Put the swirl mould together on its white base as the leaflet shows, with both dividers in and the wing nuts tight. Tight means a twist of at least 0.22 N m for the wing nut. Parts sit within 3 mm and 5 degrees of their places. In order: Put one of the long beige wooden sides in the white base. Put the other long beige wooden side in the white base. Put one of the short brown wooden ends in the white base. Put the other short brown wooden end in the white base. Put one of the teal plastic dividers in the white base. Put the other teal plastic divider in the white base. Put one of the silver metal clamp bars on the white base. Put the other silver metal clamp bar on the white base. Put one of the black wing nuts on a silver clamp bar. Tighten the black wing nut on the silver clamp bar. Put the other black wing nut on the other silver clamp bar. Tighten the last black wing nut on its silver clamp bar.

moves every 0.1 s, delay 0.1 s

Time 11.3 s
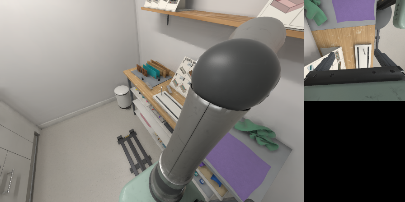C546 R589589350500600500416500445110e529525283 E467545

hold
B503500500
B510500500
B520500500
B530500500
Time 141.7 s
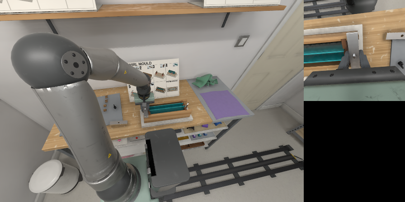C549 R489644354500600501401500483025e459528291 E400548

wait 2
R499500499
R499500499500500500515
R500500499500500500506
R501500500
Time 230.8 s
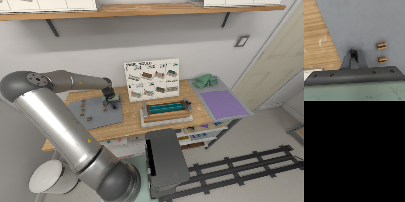C549 R429667376500600501401500486016e413555305 E400548

R500500501
hold
hold
hold
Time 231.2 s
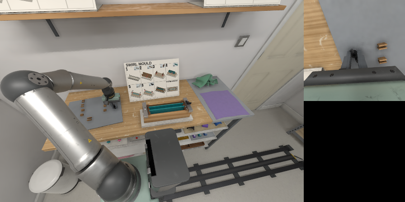C549 R429667377500600501401500485016e413555305 E400548

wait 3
R500499500
R500497500
R500496500
R500495500
R500495500
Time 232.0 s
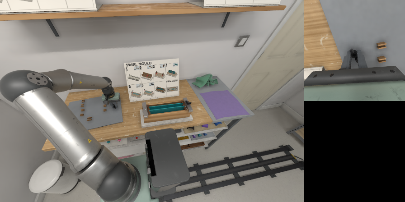C549 R429666377500600501401500485016e413554305 E400548

R500495499
R500495499
R500495500
R499496501
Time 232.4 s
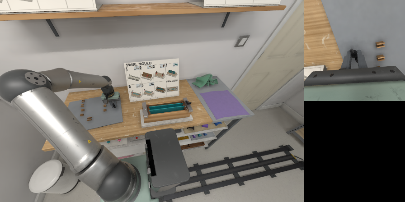C549 R429663376500600501401500485016e414553304 E400548

hold
hold
hold
R501497499500499500500
R502492498500497500500
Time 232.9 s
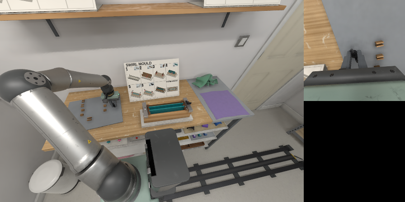C549 R429663376500600501401500485016e414553303 E400548

R503485497500494500500
R505479497500491500500
R507472497500489500500e510486488
R508467496499486500500
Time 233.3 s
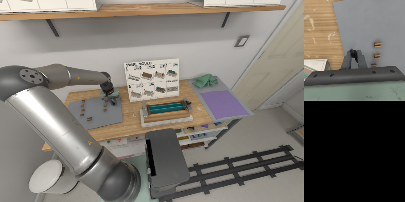C549 R430656376500600501403500476016e417548301 E400548

R509464495499484500500
R512464495500483500500
R515469493500483500500
R518475492500483500500
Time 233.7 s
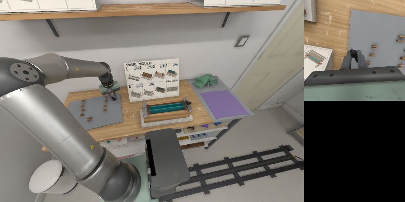C549 R435641374499600501412500453016e425540294 E400548

R521481492500482499500
R522485492500482499500
R523490492500483500500
R525494491499483500500
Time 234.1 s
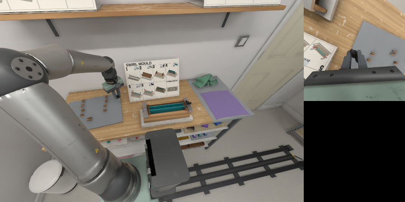C549 R445631370500600501430500429016e435533289 E400548

R527497491500483500500
R528498490500483500500
R529499489500483499500
R528500489500483499500
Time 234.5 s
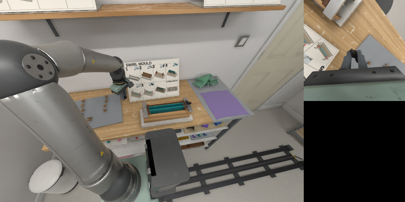C549 R456630366499600500448500414016e445529286 E400548

R528499489500483500500
R529499490500483500500
R529499490500482500500
R529499490500482499500
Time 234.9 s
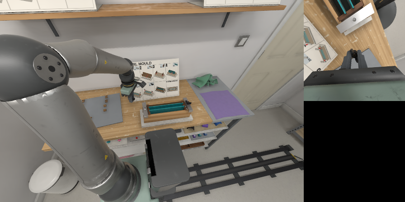C549 R469629362499600500473500404016e453527284 E400548

R529498491500483499500
R528499491500483500500
R527502491500484500500
R524505491500486500500
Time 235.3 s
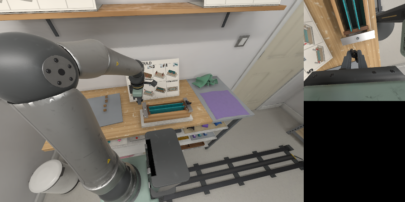C549 R483629357499600500504500400016e459526282 E400548

R515511495500491500500
R507517497500495499500
R502516499
R501510499
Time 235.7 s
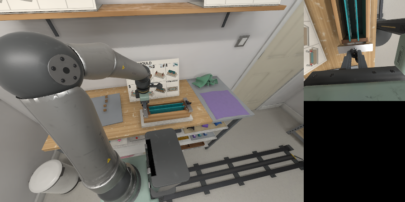C549 R489635355500600500516500401016e460526284 E400548

hold
hold
hold
R499500499
R499501499
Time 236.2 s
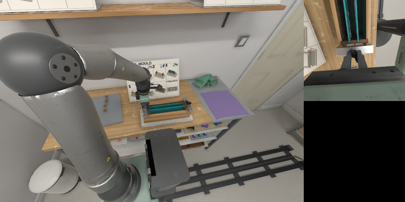C549 R489636355500600500516500401016e459527286 E400548

R499502499
R500503499
R500503499
R500503500
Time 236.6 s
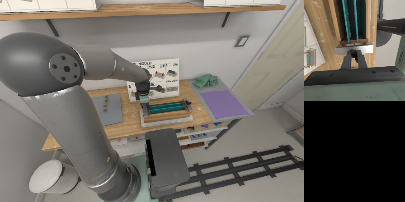C549 R489637354500600500516500401016e459527286 E400548

R500503500
R500502500
hold
hold
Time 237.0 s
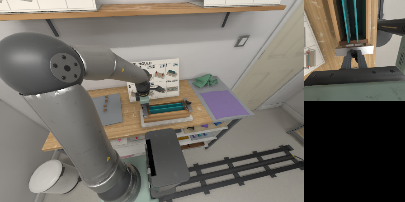C549 R489638354500600500516500401016e458527286 E400548

R500501500
hold
R500502500
R500503500
R500503500
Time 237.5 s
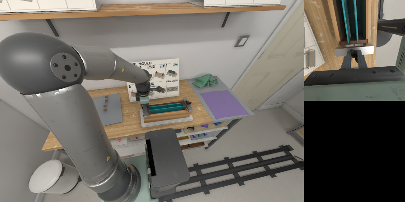C549 R489639354500600500516500401016e458527287 E400548

R499502500
R499502500
R499503500
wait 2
R499503500500511501500e493502505
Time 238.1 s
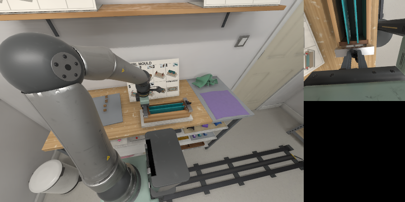C549 R489639354500600500516500401016e458527287 E400548

R499503500500523501500
R499503500500532500500
R499503500500539500500
R499503500500542501500
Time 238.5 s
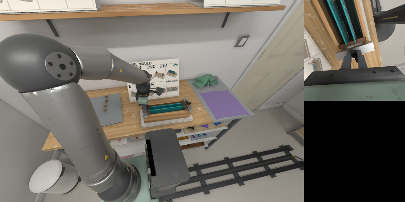C549 R489640354500600501485501401016e455528289 E400548

R499503500500543501500
R499503500500543500500
R499503500500543500500e479508509
R499502500500543501500
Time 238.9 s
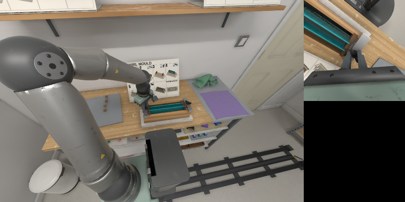C549 R489640354500600501435500424016e450529290 E400548

R499502500500543500500
R499503500500543500500
R499503500500543501500e476513512
R499502500500543501500
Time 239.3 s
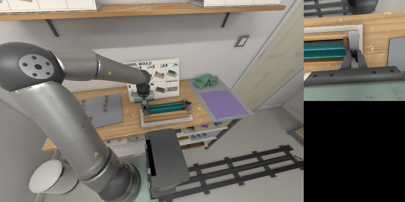C549 R489640354500600501401500488016e440533294 E400548

R499502500500543500500
R499502500500543500500
R499502499500543501500e476519514
R498502500500543501500
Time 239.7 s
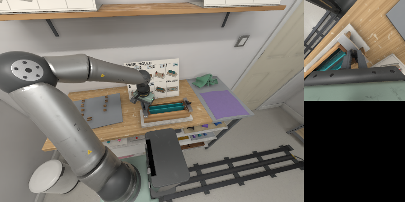C549 R489640354500600501414500551016e430539299 E400548

R498502500500543500500
R498502500500543500500
R498502500500543501500e481523515
R498502500500543501500
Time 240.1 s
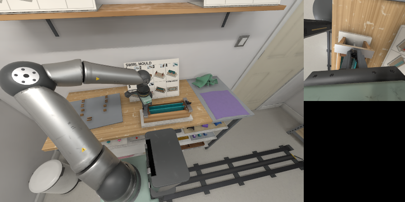C549 R489640354501600500464500593016e420548304 E400548

R498502500500543500500
R498502500500543501500
R498502500500543501500e486524514
R498502501500543500500
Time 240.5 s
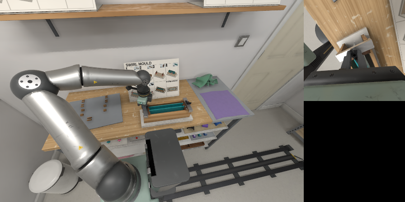C549 R489640354501600500520500598016e413558310 E400548

R498502501500543500500
R498502501500543501500e491524512
R498502501500543501500
R498502501500542500500
